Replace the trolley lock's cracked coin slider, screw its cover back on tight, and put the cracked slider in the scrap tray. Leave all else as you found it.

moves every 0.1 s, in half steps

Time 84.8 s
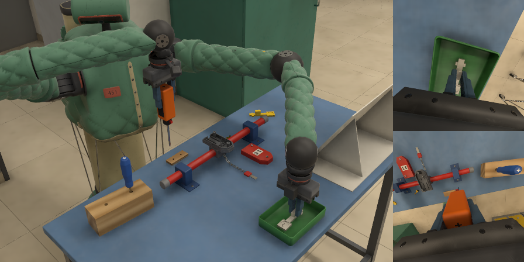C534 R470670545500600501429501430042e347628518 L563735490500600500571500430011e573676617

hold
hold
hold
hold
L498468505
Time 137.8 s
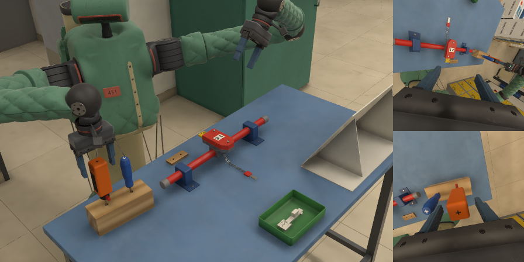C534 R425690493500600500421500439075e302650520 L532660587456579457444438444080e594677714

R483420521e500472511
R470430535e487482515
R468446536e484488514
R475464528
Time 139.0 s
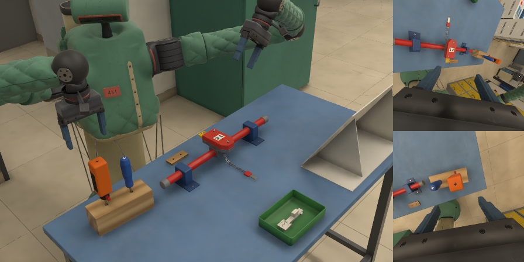C534 R419671501501600500421501439090e297644524 L532660587456579457444438444080e594678714

hold
hold
hold
hold
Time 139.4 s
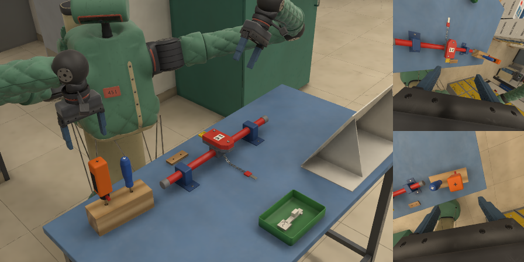C534 R419671501501600500421501439090e297644524 L532660587456579457444438444080e594678714

done
